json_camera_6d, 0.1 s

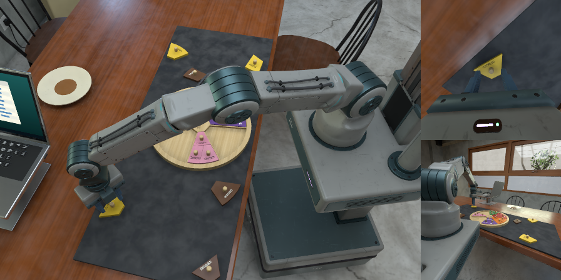R -274 169 953, 1 57 82, 75 -55 37, 46. Base. Camera 1661, -1 -57 -82
{"arm": {"position": [-0.274, 0.169, 0.953], "rotation": [-0.664, -0.608, 0.435, 0.748, -0.551, 0.370], "gripper": 0.046}, "base": [0.000, 0.000, 0.000]}

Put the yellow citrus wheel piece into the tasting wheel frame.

{"arm": {"position": [-0.274, 0.171, 0.960], "rotation": [-0.666, -0.607, 0.433, 0.746, -0.551, 0.373], "gripper": 0.046}, "base": [0.000, 0.000, 0.000]}
